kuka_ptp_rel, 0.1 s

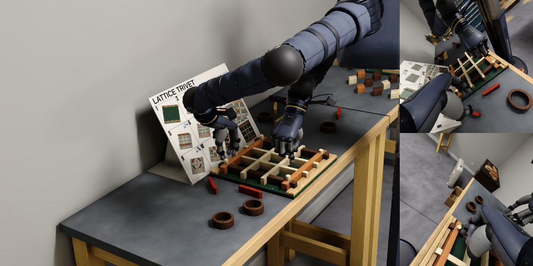R joints 29 -3 -86 100 17 -68 22, 242 222 95, 0 0 -100, 30 95 0, 0, tips 21 44 80, 18 46 124, 6 43 74, -10 41 66, -23 39 60. L joints 73 66 -101 92 122 -65 -101, 414 308 142, 0 0 -100, 37 93 0, 23, tips 15 -28 124, 24 -66 126, 6 -66 126, -10 -40 66, -21 -39 59. Torso joints 884. Base. Camera -2 1783 866, 29 -87 -39, -95 -29 -6

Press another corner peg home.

R: PTP_REL {A1 -0.05, A2 -0.54, A3 0.01, A4 -1.37, A5 0.04, A6 0.80, A7 -0.28}
L: PTP_REL {A1 0.02, A2 -0.03, A3 0.00, A4 0.02, A5 -0.03, A6 0.01, A7 0.08}
L: GRIP(23.7)
